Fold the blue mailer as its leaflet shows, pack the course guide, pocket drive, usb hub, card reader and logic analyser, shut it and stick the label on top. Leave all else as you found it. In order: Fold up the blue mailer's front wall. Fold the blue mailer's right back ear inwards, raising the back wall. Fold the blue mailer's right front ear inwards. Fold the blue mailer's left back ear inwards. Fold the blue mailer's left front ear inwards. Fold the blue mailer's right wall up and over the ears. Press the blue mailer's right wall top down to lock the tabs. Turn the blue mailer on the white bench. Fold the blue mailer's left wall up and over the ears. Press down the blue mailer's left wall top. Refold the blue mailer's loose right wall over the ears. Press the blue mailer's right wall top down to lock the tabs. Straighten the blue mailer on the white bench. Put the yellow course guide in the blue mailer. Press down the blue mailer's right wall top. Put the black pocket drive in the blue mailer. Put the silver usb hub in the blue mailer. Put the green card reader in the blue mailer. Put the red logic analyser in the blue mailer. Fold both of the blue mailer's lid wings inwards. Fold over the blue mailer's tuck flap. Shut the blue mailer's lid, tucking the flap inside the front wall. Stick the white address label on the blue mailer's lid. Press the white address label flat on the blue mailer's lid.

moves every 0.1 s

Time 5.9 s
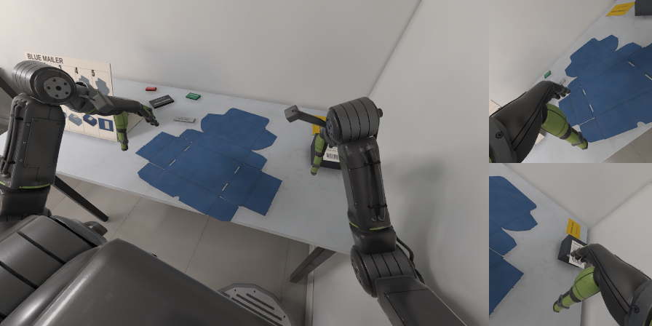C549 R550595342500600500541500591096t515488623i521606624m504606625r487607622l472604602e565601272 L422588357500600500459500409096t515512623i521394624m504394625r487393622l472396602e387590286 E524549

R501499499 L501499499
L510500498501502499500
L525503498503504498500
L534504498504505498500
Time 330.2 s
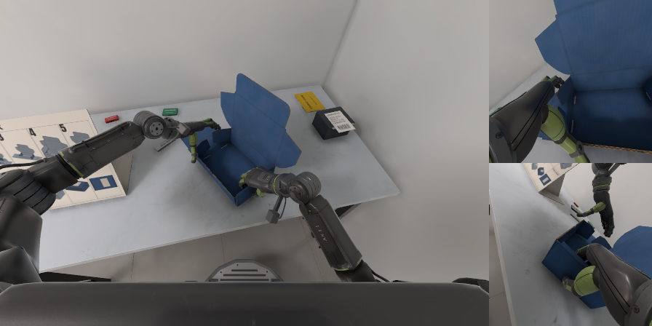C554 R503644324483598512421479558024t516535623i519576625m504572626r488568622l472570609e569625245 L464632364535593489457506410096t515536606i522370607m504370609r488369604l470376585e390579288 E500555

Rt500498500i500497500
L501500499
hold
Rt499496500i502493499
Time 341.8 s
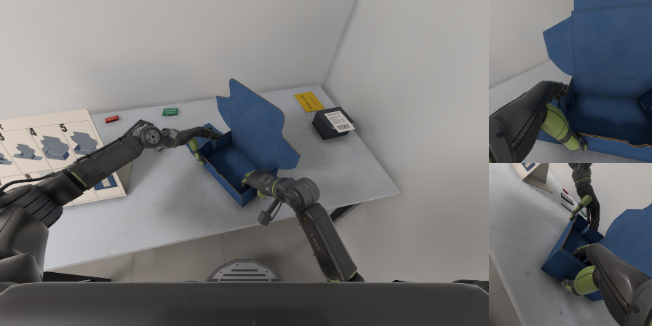C554 R506644323488599512433483572028t515532625i522576625m504575625r487574621l473572609e563627240 L466636364555583489465512407096t516514621i525389622m504393624r488397621l472399604e391586284 E500555

Rt500499500i499495500m500501500l500495500
Ri500495500l500495500
Rt500502499i500499500m500499500l500501500
Rt501514496i500495499m500495499r500499500l500502500
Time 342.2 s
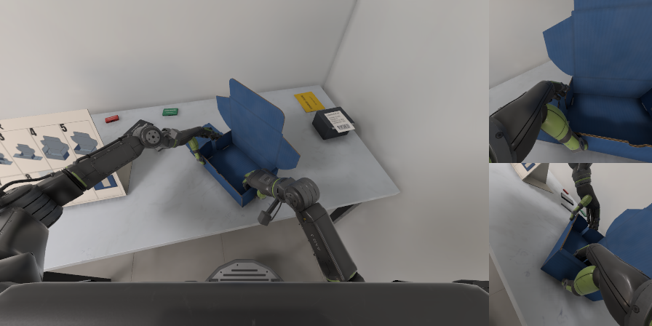C554 R506644323488599512433483572027t515532625i521572626m504575625r487574621l472568609e563627240 L466636364555583489465511407096t516514621i525389622m504393624r488397621l472399604e391586284 E500555

Rt500511497i500498500m500498500r500497500
Rt499513499i501495501m499494502r498495502
Rt499510499i501495501m499494501r499495501
Rm500494501r499494501
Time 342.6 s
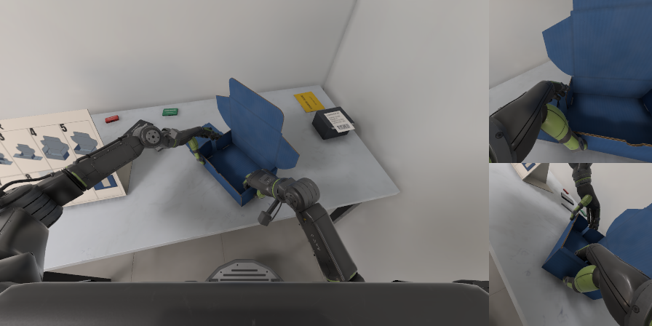C554 R506644323488599512433483572017t515538625i522569627m503569627r486569623l472570609e563627240 L466636364555583489465511407096t514513621i525389622m504393624r488397621l472399604e391586284 E500555

Rt500508498i500496500m500494501r501492499
Rm500494501r501492499
Ri500498500m500493500r501492498
Rm500494499r501491498
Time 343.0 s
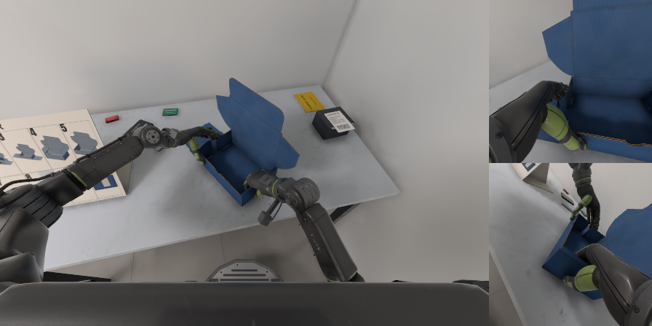C554 R506644323488599512433483572012t515538625i522566627m503563628r487563622l472570609e563627240 L466636364555583489465511407096t514513621i525389622m504393624r488397621l472399604e391586284 E500555

hold
hold
hold
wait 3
Ri499491499m501489495r502489496
